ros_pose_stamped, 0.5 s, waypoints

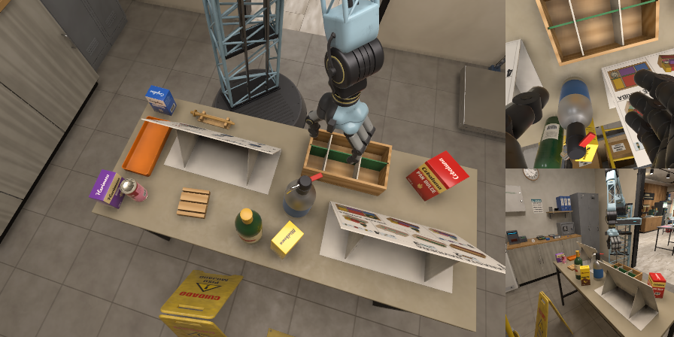R 697 -111 295, 12 4 -99, 86 49 13, 101, tips 0 -63 176, 30 61 178, 0 61 178, -30 61 178. Camera 937 -463 1003, -36 15 -92, 46 89 -4
pose: {position: {x: 0.6972, y: -0.1107, z: 0.2949}, orientation: {x: 0.503, y: 0.862, z: 0.047, w: 0.044}}
gripper: {position: 0.1009}
thumb: {thumb_x: 0.0000, thumb_y: -0.0631, thumb_z: 0.1758}
index: {index_x: 0.0303, index_y: 0.0613, index_z: 0.1782}
middle: {middle_x: 0.0000, middle_y: 0.0611, middle_z: 0.1782}
ring: {ring_x: -0.0303, ring_y: 0.0608, ring_z: 0.1781}

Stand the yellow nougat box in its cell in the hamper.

pose: {position: {x: 0.7593, y: -0.2011, z: 0.3252}, orientation: {x: 0.766, y: 0.640, z: -0.011, w: 0.056}}
gripper: {position: 0.1056}
thumb: {thumb_x: 0.0000, thumb_y: -0.0658, thumb_z: 0.1757}
index: {index_x: 0.0303, index_y: 0.0637, index_z: 0.1781}
middle: {middle_x: 0.0000, middle_y: 0.0633, middle_z: 0.1781}
ring: {ring_x: -0.0303, ring_y: 0.0632, ring_z: 0.1780}
